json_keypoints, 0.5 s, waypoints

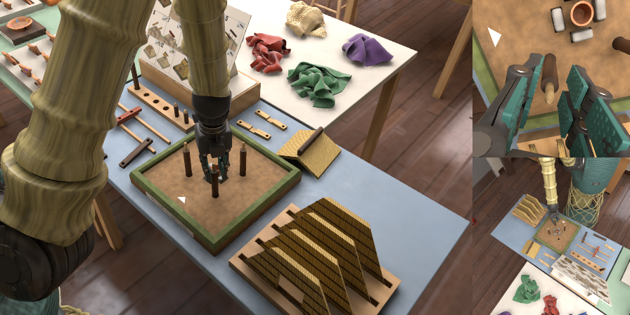R 498 -363 108, 2 2 -100, 49 -87 0, 28. Base. Camera -172 -583 877, 68 16 -72, 24 -97 0
{"arm": {"points": [495.3, -364.6, 228.4, 486.4, -341.9, 108.6, 509.8, -383.3, 108.4]}, "base": [0.0, 0.0, 0.000]}

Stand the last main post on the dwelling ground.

{"arm": {"points": [540.8, -315.9, 300.8, 530.0, -289.2, 180.9, 556.3, -339.4, 180.8]}, "base": [0.1, 0.0, 0.001]}
